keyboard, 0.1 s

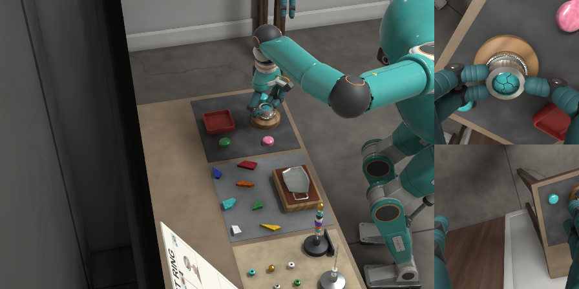R 172 1063 1725, 0 100 0, -5 0 -100, 126, tips 0 -75 146, 12 74 147, -12 74 147. L 109 1270 1494, 1 100 0, -67 1 -74, 33, tips 0 26 129, 12 -25 130, -12 -24 130. Camera 1305, -1 68 73, 100 2 0

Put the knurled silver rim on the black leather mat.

L> q10 x15
